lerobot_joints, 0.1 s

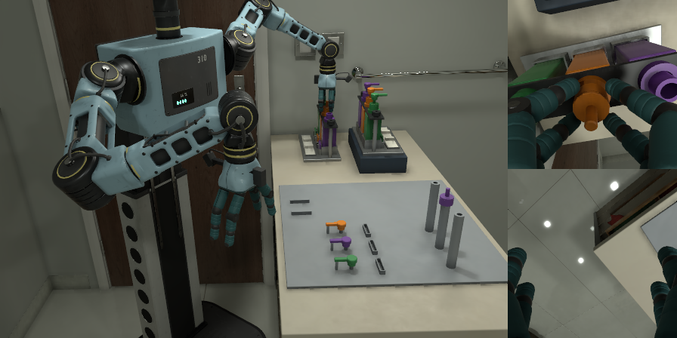R joints 55 45 -44 105 70 -114 -44, 471 -231 247, 0 0 -100, 0 100 0, 112, tips 19 -66 131, 19 66 131, -19 66 131, -19 -66 131. L joints 53 126 -94 88 116 -58 69, 124 683 169, 0 0 -100, 42 -91 0, 21, tips 18 19 131, 19 -19 131, -19 -19 131, -19 18 131. Torso joints 790. Base. Camera 979 -811 720, -58 70 -43, 78 62 -4
{"right_j1.pos": 54.8, "right_j2.pos": 44.6, "right_j3.pos": -43.9, "right_j4.pos": 104.5, "right_j5.pos": 69.6, "right_j6.pos": -113.7, "right_j7.pos": -44.5, "right_grip.pos": 100, "right_thumb_x.pos": 18.6, "right_thumb_y.pos": -65.9, "right_thumb_z.pos": 131.2, "right_index_x.pos": 18.6, "right_index_y.pos": 65.7, "right_index_z.pos": 131.2, "right_middle_x.pos": -18.6, "right_middle_y.pos": 65.7, "right_middle_z.pos": 131.2, "right_ring_x.pos": -18.6, "right_ring_y.pos": -65.7, "right_ring_z.pos": 131.2, "left_j1.pos": 53.3, "left_j2.pos": 126.2, "left_j3.pos": -94.0, "left_j4.pos": 88.5, "left_j5.pos": 115.7, "left_j6.pos": -58.0, "left_j7.pos": 68.7, "left_grip.pos": 19, "left_thumb_x.pos": 18.4, "left_thumb_y.pos": 18.8, "left_thumb_z.pos": 131.2, "left_index_x.pos": 18.6, "left_index_y.pos": -18.7, "left_index_z.pos": 131.1, "left_middle_x.pos": -18.6, "left_middle_y.pos": -18.6, "left_middle_z.pos": 130.9, "left_ring_x.pos": -18.6, "left_ring_y.pos": 18.3, "left_ring_z.pos": 130.6, "t1.pos": 790.3, "forward.pos": 0.0, "left.pos": 0.0, "turn_left.pos": 0.0}

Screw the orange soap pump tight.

{"right_j1.pos": 54.8, "right_j2.pos": 44.6, "right_j3.pos": -43.9, "right_j4.pos": 104.5, "right_j5.pos": 69.6, "right_j6.pos": -113.7, "right_j7.pos": -44.5, "right_grip.pos": 100, "right_thumb_x.pos": 18.6, "right_thumb_y.pos": -65.8, "right_thumb_z.pos": 131.2, "right_index_x.pos": 18.6, "right_index_y.pos": 65.7, "right_index_z.pos": 131.2, "right_middle_x.pos": -18.6, "right_middle_y.pos": 65.7, "right_middle_z.pos": 131.2, "right_ring_x.pos": -18.6, "right_ring_y.pos": -65.7, "right_ring_z.pos": 131.2, "left_j1.pos": 53.3, "left_j2.pos": 126.1, "left_j3.pos": -94.1, "left_j4.pos": 88.4, "left_j5.pos": 115.7, "left_j6.pos": -58.0, "left_j7.pos": 68.5, "left_grip.pos": 14, "left_thumb_x.pos": 18.4, "left_thumb_y.pos": 13.8, "left_thumb_z.pos": 131.2, "left_index_x.pos": 18.6, "left_index_y.pos": -13.7, "left_index_z.pos": 131.2, "left_middle_x.pos": -18.6, "left_middle_y.pos": -13.6, "left_middle_z.pos": 130.9, "left_ring_x.pos": -18.6, "left_ring_y.pos": 14.3, "left_ring_z.pos": 130.6, "t1.pos": 790.3, "forward.pos": 0.0, "left.pos": 0.0, "turn_left.pos": 0.0}
